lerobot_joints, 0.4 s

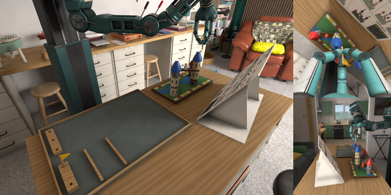R joints -21 81 53 37 -112 129, 609 262 265, 7 -5 -100, 4 -100 5, 1, tips 0 -8 152, 8 5 152, -7 4 153. Torso joints 545. Base. Camera 829 -547 470, -47 68 -56, 83 56 -2
{"j1.pos": -21.4, "j2.pos": 81.1, "j3.pos": 53.1, "j4.pos": 36.8, "j5.pos": -112.3, "j6.pos": 128.8, "grip.pos": 1, "thumb_x.pos": 0.0, "thumb_y.pos": -8.2, "thumb_z.pos": 152.0, "index_x.pos": 8.3, "index_y.pos": 4.8, "index_z.pos": 152.4, "middle_x.pos": -7.2, "middle_y.pos": 4.1, "middle_z.pos": 152.6, "t1.pos": 544.9, "forward.pos": 0.0, "left.pos": 0.0, "turn_left.pos": 0.0}

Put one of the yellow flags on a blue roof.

{"j1.pos": -22.2, "j2.pos": 80.7, "j3.pos": 52.7, "j4.pos": 38.5, "j5.pos": -112.4, "j6.pos": 133.4, "grip.pos": 0, "thumb_x.pos": 0.0, "thumb_y.pos": -1.7, "thumb_z.pos": 148.5, "index_x.pos": -0.2, "index_y.pos": -0.7, "index_z.pos": 147.4, "middle_x.pos": 0.8, "middle_y.pos": -1.9, "middle_z.pos": 147.6, "t1.pos": 544.9, "forward.pos": 0.0, "left.pos": 0.0, "turn_left.pos": 0.0}
